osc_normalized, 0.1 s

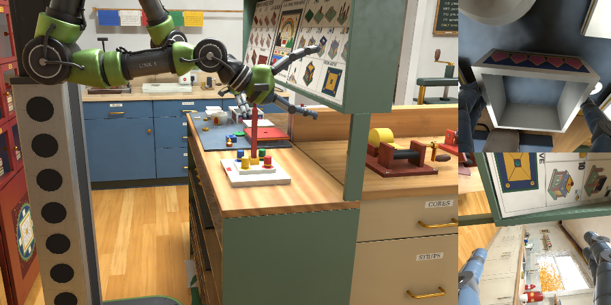R 507 -295 1162, 98 -17 5, -5 1 100, 126, tips 0 -75 146, 12 74 147, -12 74 147. L 552 599 917, 33 0 -94, 1 100 0, 122, tips 0 69 147, 12 -70 147, -12 -70 147. Base. Camera 158 -1148 1277, 18 94 -30, 98 -18 1

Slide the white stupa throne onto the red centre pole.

[0.000, 0.000, 0.000, 0.000, 0.000, 0.000, -1.00, 0.000, 0.000, 0.000, 0.000, 0.000, 0.000, 0.000, 0.000, 0.000, 0.000, 0.000, 0.000, 0.000, 0.000, 0.000, -0.67, 0.000, 0.000, 0.000, 0.000, 0.005, -0.007, 0.000, 0.011, -0.007, 0.000, 0.000, 0.000]
